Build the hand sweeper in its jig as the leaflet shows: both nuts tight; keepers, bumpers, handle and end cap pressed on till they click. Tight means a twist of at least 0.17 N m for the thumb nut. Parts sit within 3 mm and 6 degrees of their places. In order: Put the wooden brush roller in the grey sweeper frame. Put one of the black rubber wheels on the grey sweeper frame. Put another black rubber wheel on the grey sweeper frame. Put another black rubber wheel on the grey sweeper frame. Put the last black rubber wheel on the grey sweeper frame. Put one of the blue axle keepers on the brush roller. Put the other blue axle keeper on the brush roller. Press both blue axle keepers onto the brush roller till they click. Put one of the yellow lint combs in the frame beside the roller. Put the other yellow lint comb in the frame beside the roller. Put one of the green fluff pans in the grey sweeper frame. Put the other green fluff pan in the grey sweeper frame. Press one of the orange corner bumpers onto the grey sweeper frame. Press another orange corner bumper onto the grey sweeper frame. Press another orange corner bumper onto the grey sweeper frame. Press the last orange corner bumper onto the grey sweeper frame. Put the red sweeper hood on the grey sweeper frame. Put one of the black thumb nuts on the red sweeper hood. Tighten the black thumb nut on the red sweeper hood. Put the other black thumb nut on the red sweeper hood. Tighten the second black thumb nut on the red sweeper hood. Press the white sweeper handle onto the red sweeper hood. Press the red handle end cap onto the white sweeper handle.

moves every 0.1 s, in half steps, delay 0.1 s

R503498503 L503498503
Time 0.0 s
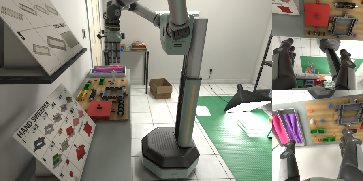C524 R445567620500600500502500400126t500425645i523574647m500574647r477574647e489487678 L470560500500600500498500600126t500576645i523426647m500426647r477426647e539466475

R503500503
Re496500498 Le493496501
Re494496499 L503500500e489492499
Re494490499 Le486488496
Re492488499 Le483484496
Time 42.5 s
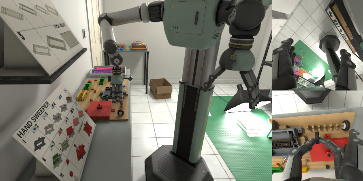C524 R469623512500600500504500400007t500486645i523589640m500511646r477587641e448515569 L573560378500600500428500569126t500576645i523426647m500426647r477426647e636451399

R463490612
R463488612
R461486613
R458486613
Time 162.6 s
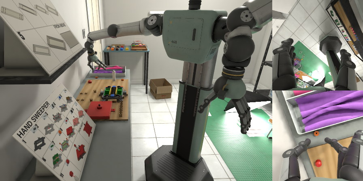C524 R404624652509596528599496483039t500471645i523600631m500528647r477602629e459535595 L573583378500600500428500569126t500576645i523426647m500426647r477426647e635473398

R503534500e500540500 L503538500e497538500
R503538500e500540500 L503540500e497540500
R504536499e500540500 L503540500e497540500
R504532499e500538500 L503534500e498538501
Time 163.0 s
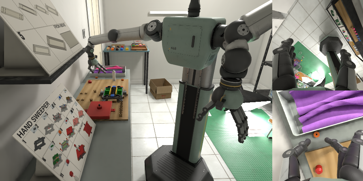C524 R404633652509596528599496484039t500471645i523600631m500528647r477602629e459543595 L573592378500600500428500569126t500576645i523426647m500426647r477426647e635482398

R503522500e501534504 L503522500e501532504
L503510500e500520503
Le498504501
L504500499
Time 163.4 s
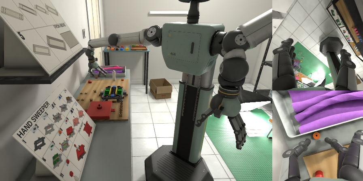C524 R404638652509596528599496484039t500471645i523600631m500528647r477602629e459550596 L572597378500600500428500569126t500576645i523426647m500426647r477426647e636488399

hold
hold
hold
hold
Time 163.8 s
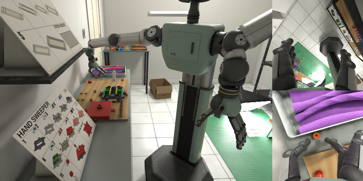C524 R404638652509596528599496484039t500471645i523600631m500528647r477602629e459550596 L573597378500600500428500569126t500576645i523426647m500426647r477426647e636488399

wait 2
R501508504e501502502
R503518510e505508506
R506522511e508514509
R503518510e509514508
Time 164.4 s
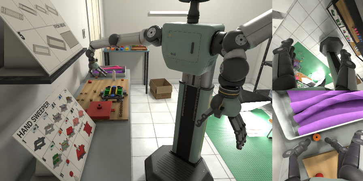C524 R404641653509596528599496483039t500471645i523600631m500528647r477602629e460551597 L573597378500600500428500569126t500576645i523426647m500426647r477426647e636488399

R504514507e507512505
R503512503e504510502 L503500500
R501508502e502506499
Re500502500
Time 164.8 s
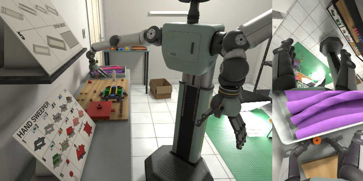C524 R404644654509596528599496483039t500471645i523600631m500528647r477602629e461553598 L573597378500600500428500569126t500576645i523426647m500426647r477426647e636488399

hold
hold
Rt500499501
hold
Rt500498501
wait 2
Rt500503500i500502498m500496499
R504502499t500504500m500494499
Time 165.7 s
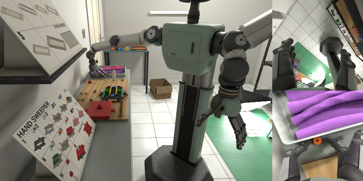C524 R404644654508596528599496484038t500472645i523600631m500528647r477602629e461553598 L573597378500600500428500569126t500576645i523426647m500426647r477426647e635488399

Rm500494500
Rt500504500m500495500
Rt500504500m500496500
Rt500504500m500495500
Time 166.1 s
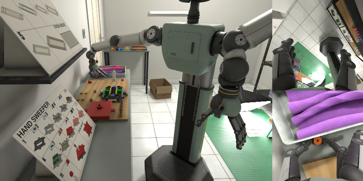C524 R403644654508596528599497484029t500475645i523599632m500521647r477602629e461553598 L573597378500600500428500569126t500576645i523426647m500426647r477426647e635488399

Rt500504500m500495500
Rt500504500m500495500
Rt500504500m500495500
Rt500504500m500495500
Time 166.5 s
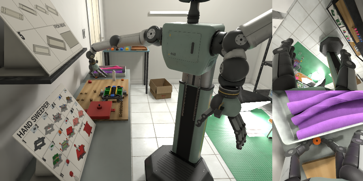C524 R403644655508596528599497484021t500477645i523599632m500516647r477602629e461553598 L573597378500600500428500569126t500576645i523426647m500426647r477426647e635488399

R506498498t500501500m500498499e504504505
R506494498t500504499i500501499m500493497r500497503e505504506
R505486496t500506498i500498502m500491496r500494505e505502506
R504478492t500504499i500496503m500495498r500494505e506500508
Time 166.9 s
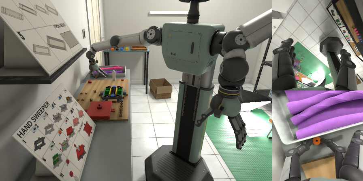C524 R404644654508596528599496483019t500478645i523599632m500515646r477601630e462554599 L573597378500600500428500569126t500576645i523426647m500426647r477426647e635488399

R504474489r500494505e506498508
R504478489r500494505e505498506
R504486492i500497502r500494505
Ri500496502r500497502
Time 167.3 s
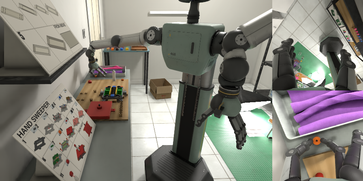C524 R404640652508596528599496484019t500478645i523595635m500515646r477594636e463554601 L573597378500600500428500569126t500576645i523426647m500426647r477426647e636488399

Ri500496503r500500499
Ri500497502r500503498
hold
R503490500e500494500 L503492500e497494500
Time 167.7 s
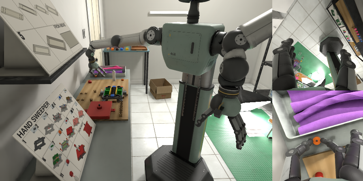C524 R404640652509596528599496484019t500478645i523591638m500515646r477591639e463554601 L573597378500600500428500569126t500576645i523426647m500426647r477426647e636488399

R503478500e500482500 L503480500e497482500
R504464499e500468500 L503468500e497468500
R504454499e500460500 L503458500e497460500
R504448499e500456500 L504450499e498456501
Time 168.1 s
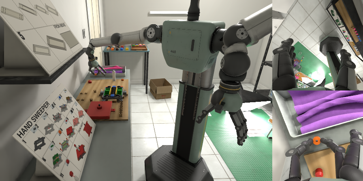C524 R404634652509596528599496483019t500478645i523590639m500515646r477594636e463550601 L573592378500600500428500569126t500576645i523426647m500426647r477426647e636484399

R504450499e500456500 L504450499e498454501
R503452500e500458500 L503454500e497456500
R503456500e499458498 L503458500e497458500
R504456499e499458498 L503458500e497458500
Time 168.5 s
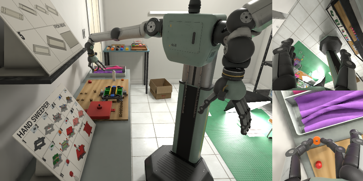C524 R404624652509596528599496483019t500478645i523590639m500515646r477594636e463540601 L573582378500600500428500569126t500576645i523426647m500426647r477426647e636475400

R504456499e500460500 L503460500e497458500
R503456500e500460500 L503458500e497458500
R504458499e499460498 L503460500e496460498
R504458499e499460498 L503458500e497458500
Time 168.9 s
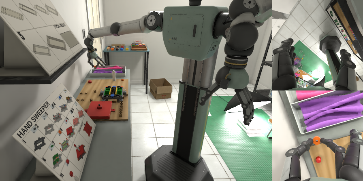C524 R404615652509596528599496483019t500478645i523590639m500515646r477594636e463531601 L573573378500600500428500569126t500576645i523426647m500426647r477426647e636466400

R503460500e500462500 L503462500e496460498
R504458499e500460500 L503458500e497458500
R506456501e499460498 L503458500e497460500
R504460502e499462498 L504464499e496464498
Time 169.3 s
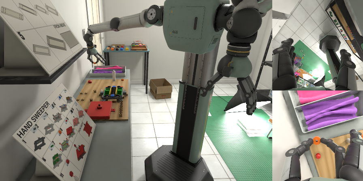C524 R404606652509596528599496484019t500478645i523590639m500515646r477594636e463522601 L572564378500600500428500569126t500576645i523426647m500426647r477426647e636457400

R504474499e499470496 L504476499e495468494
Re500486497
hold
hold
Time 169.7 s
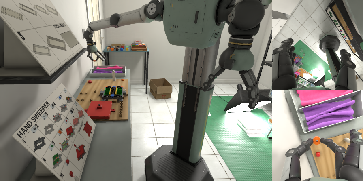C524 R404602652509596528599496483019t500478645i523590639m500515646r477594636e463516601 L573560378500600500428500569126t500576645i523426647m500426647r477426647e635450399

hold
R503494500
R503498497
R504510486
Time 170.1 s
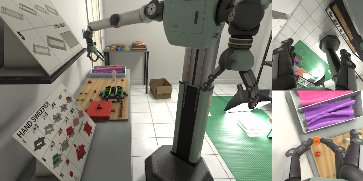C524 R404602652509596528599496484019t500478645i523590639m500515646r477594636e463516601 L573560378500600500428500569126t500576645i523426647m500426647r477426647e636451399

R504524471500498500500
R505542446500496500500
R507558427500496500500
R511566416500496500500
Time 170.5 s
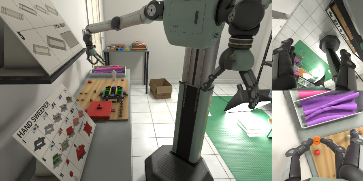C524 R404609644508595529599496485019t500478645i523590639m500515646r477594636e465521602 L573560378500600500428500569126t500576645i523426647m500426647r477426647e636451399

R509564414500494500500
R511556410498494501500
R513542406498496501500e517550489
R516526404500496500500e513542487
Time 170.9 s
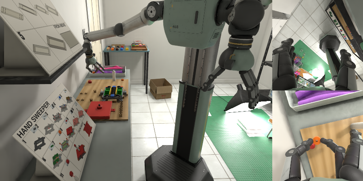C524 R406623625507595529599496489019t500478645i523590639m500515646r477594636e470532602 L573560378500600500428500569126t500576645i523426647m500426647r477426647e635451399

R517514398498494501500e496510493
R520502395t500504499m500495499e484470503
R527498389499496498500t500505498i500498501r500500499e476456499
R530492389499496498500t500506498i500496502m500493498r500499501e470460489
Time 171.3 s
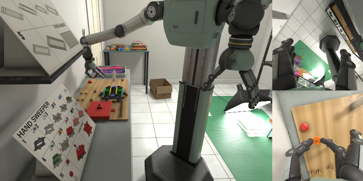C524 R409626602505595529600497492019t500479645i523590639m500515647r477594636e471534601 L573560378500600500428500569126t500576645i523426647m500426647r477426647e636451399

R530488392499496498500t500506498i500495503m500491497r500498501e469464481
R534486397t500506498i500493504m500490496r500498501e468466477
R539488403499498498500t500507498i500493504m500489496r500498501e468468474
R550488409499496498500i500494503e475476476
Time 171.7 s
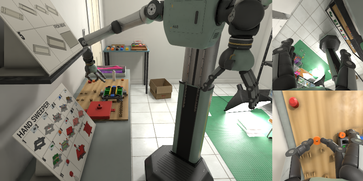C524 R416625578505595530600496495018t500479644i523584642m500515647r477588641e465527598 L573560378500600500428500569126t500576645i523426647m500426647r477426647e635451399

R563490414t500506498i500495502m500491497r500502499e479480478
R576494422499498498500m500492497e482482481
R582494427500496500500t500504499i500501499m500493498r500505497e483486480
R588496427i500504498m500494498r500504497e482490476
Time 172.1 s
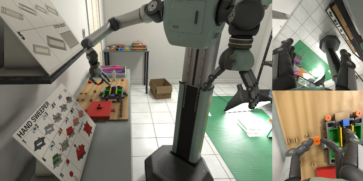C524 R430623560504596529600496498018t500479644i523578645m500515647r477588641e460521594 L573560378500600500428500569126t500576645i523426647m500426647r477426647e636451399

R591496428499498498500t500503499i500506497m500495498r500504497e478494464
R590496430499498498500i500507497r500504497e476496455
R592494432i500506497r500506496e474496446
R590496433500496500500i500505497e473502436
